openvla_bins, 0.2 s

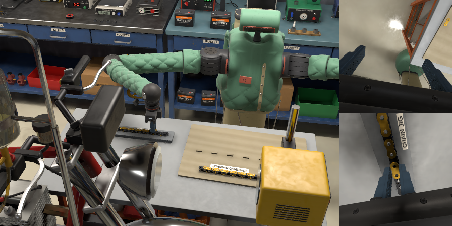R -78 74 2037, 1 80 61, 18 -60 78, 15. L 819 -11 1757, 1 80 61, -99 -7 11, 110. Base. Camera 1342, -1 -80 -60

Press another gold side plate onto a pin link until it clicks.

127 129 128 128 128 128 1 128 128 128 128 128 128 255 128 128 128
